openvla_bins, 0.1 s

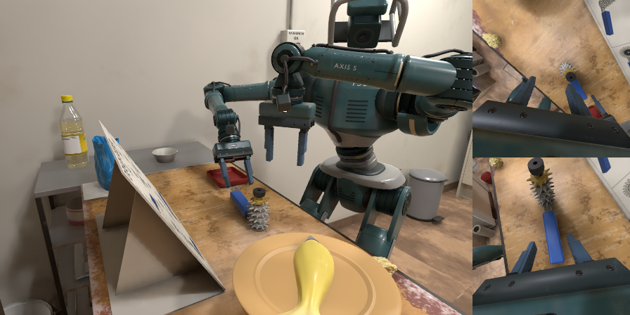R 9 71 884, 21 92 -33, -94 11 -31, 60. L 108 0 673, 1 95 32, -89 -14 43, 60. Base. Camera 414, 0 -95 -32

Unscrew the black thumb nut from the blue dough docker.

128 130 128 128 128 128 140 126 130 130 129 141 133 140 128 128 128
